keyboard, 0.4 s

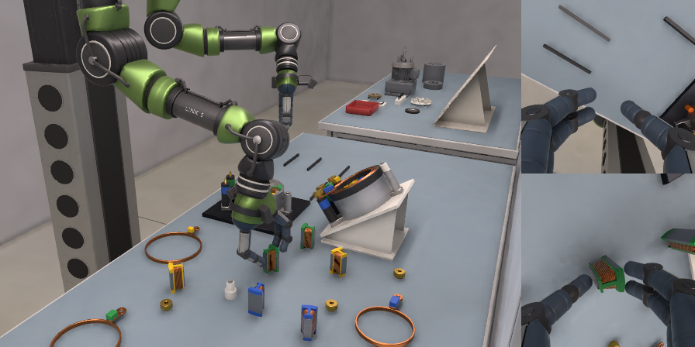R 18 518 846, 27 94 22, 73 -35 59, 34, tips 0 -26 145, 12 25 146, -12 25 146. L 73 414 1380, 0 100 0, -2 0 -100, 26, tips 0 22 146, 12 -21 147, -12 -21 147. Base. Camera 1365, 0 38 92, 100 0 0

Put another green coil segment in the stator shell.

R> x10 thumb 0 6 0 index 0 -5 0 middle 0 -5 0 L> x1
